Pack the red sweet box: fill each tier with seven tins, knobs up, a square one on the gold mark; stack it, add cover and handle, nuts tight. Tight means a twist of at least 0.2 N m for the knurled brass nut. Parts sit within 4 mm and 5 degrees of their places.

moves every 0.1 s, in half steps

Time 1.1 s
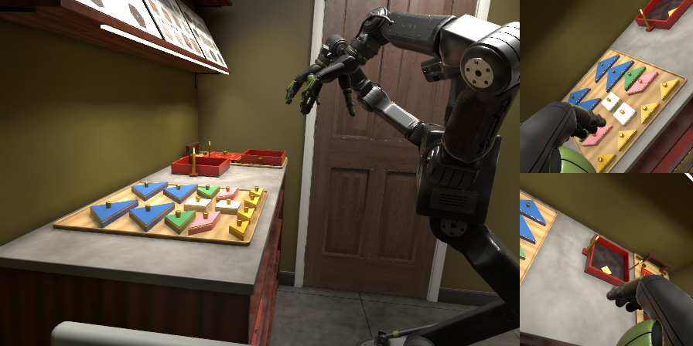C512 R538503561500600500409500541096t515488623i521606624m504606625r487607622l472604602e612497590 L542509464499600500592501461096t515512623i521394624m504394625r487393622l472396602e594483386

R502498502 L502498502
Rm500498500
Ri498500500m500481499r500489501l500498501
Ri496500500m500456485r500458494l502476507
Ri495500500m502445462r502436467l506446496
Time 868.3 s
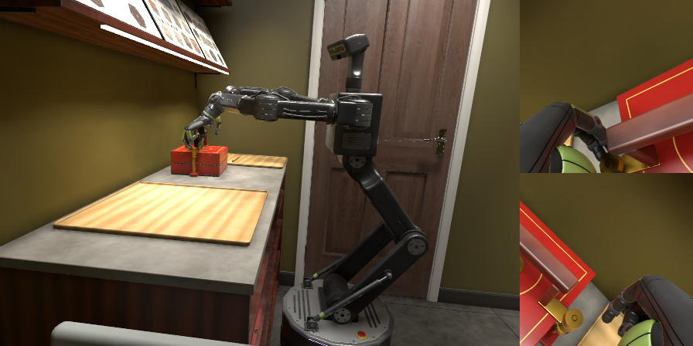C512 R438545663500600500400500491022t515521624i516573625m506543574r490540566l479539559e533499698 L430556596499600499599501516017t517469624i524438625m506436625r490457556l478458551e506510541

L504496497502528500500t499476491i498511496m500511496
L504498497500530500500t499474490i498513496m500513495
L502496498500530500500i498513495
L502496498500530500500
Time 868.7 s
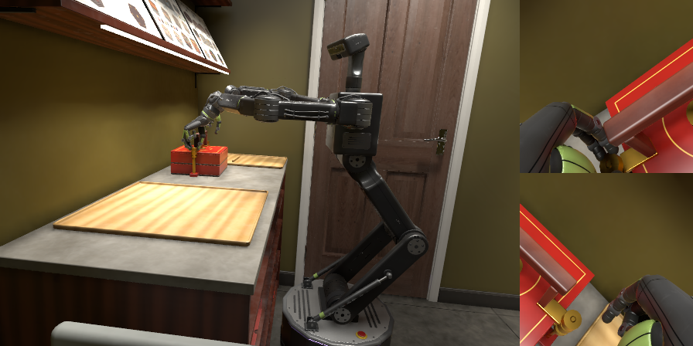C512 R438545663500600500400500491022t515521624i516573625m506543574r490540566l479539559e533499699 L430556596499600499600501497017t517469624i523438625m506437625r490457556l478458550e506510535

L502496498500530500500
L504496497502528500500
L504496497502526500500
L502498498500526500500
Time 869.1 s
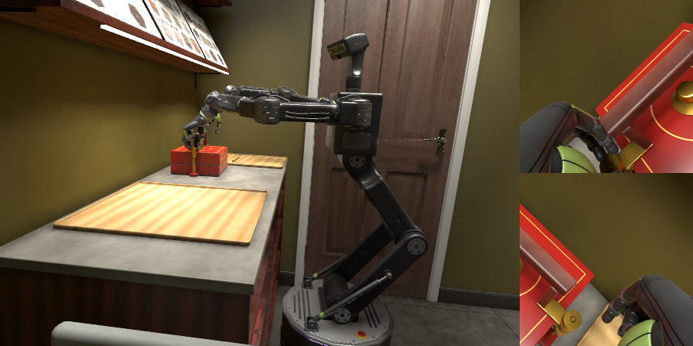C512 R438545663500600500400500491022t515521624i516573625m506543574r490540566l479539559e533499699 L430556596500600499597500474017t517469624i523438625m506437625r490457556l478458550e506512532

L502496498500524500500
L504496497500522500500t497473489i499512496
L504498497500520500500
L502498498500518500500
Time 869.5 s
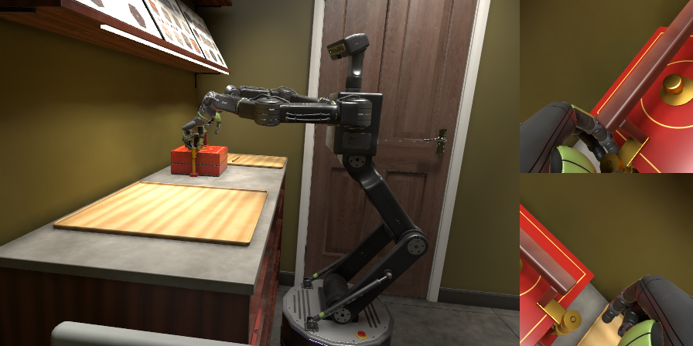C512 R438545663500600500400500491022t515521624i516573625m506543574r490540566l479539559e533499699 L430556596499600499592500461017t517469624i524438625m506437625r490457556l478458550e506513530

L502496500502514502500
L502496500502510502500
L502496500500504500500
Lt496474489
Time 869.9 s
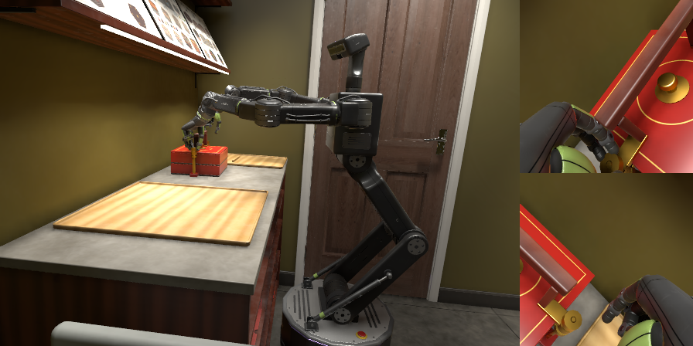C512 R438545663500600500400500491022t515521624i516573625m506543574r490540566l479539559e533499698 L430556596499600499589500455017t517469624i524438625m506437625r490457556l478458550e506514530

hold
Lt496480493i498509497m500509496
Lt498493498i499503499m500503499
Lt500501500i500499500m500499500
Lt500503500i501497500m500497500
Lt500504500i501495500m500495500
L504498497t498507500i500492500m500492500r500502504l501502502
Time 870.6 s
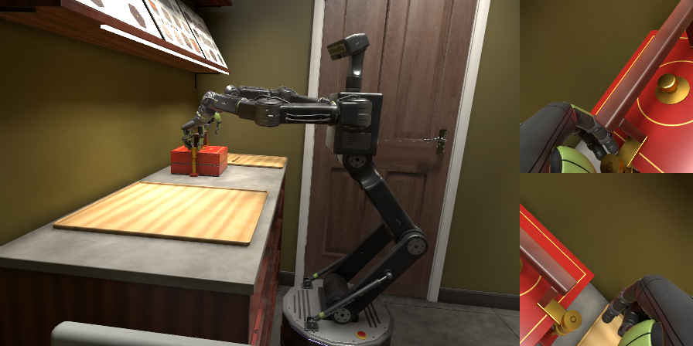C512 R438545663500600500400500491022t515521624i516573625m506543574r490540566l479539559e533499698 L430555597499600499589501455023t518473624i524435625m506434625r490457556l478458550e506513530

Lm500494500r500501504l500502505
Lt498503500r500502507l500501504
Lm501500500l500501506
L504498497500490500500r500500504
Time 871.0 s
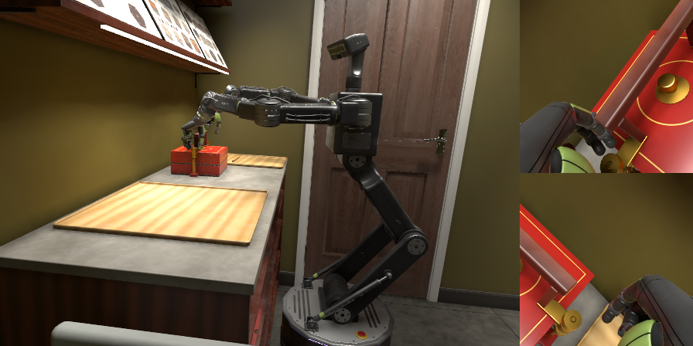C512 R438545663500600500400500491022t515521624i516573625m506543574r490540566l479539559e533499699 L430556596499600499589501455035t516478624i524429625m506428625r490459562l478460555e506514530

L504498497500480500500r500500502l501500504
L502498500500474500500r500500502e498488511
L502500500500472500500
L502498500500472500500r500500501
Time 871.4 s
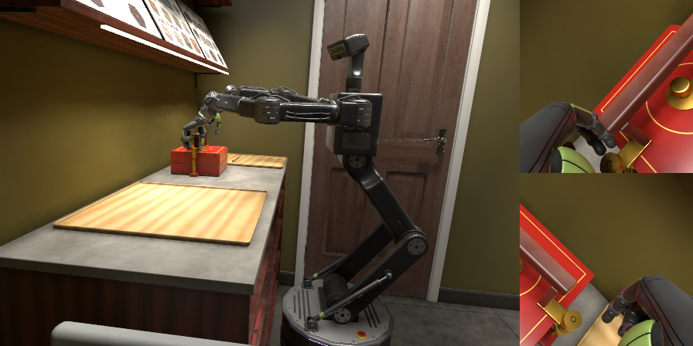C512 R438545663500600500400500491022t515521624i516573625m506543574r490540566l479539559e533499699 L430556596499600499596500471034t515478624i524429625m507429625r490460565l479461559e506512531

L504498499500470500500r500500501
L504498497500468500500
L504498497500468500500
L504498499500468500500
